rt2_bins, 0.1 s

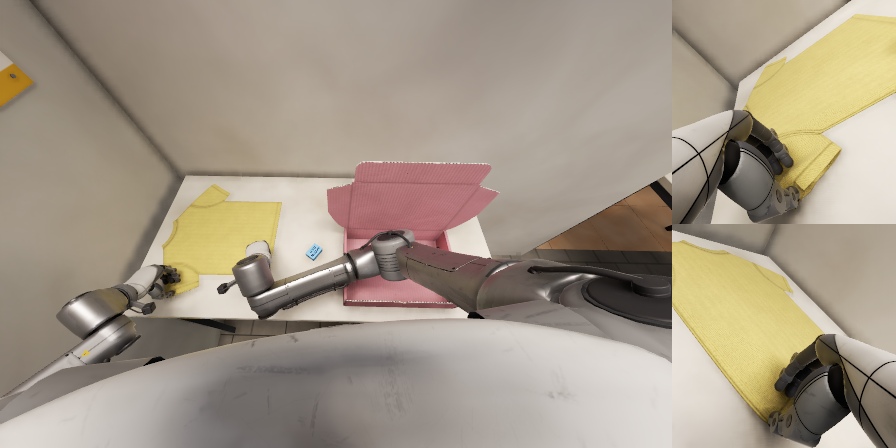R 415 199 16, 1 0 -100, 98 20 1, 25, tips 16 32 133, 24 73 135, 7 74 135, -11 72 131. L 379 478 16, 0 0 -100, -100 0 0, 23, tips 16 -33 133, 24 -72 135, 6 -72 135, -11 -69 131. Base. Camera 119 -6 723, 51 -7 -86, -13 -99 0

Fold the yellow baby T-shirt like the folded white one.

0 128 128 128 128 128 128 255 128 126 129 128 129 128 128 128 128 128 127 128 128 128 128 128 128 128 197 128 128 128 128 128 128 128 128 128 128 128 128 128 128 128
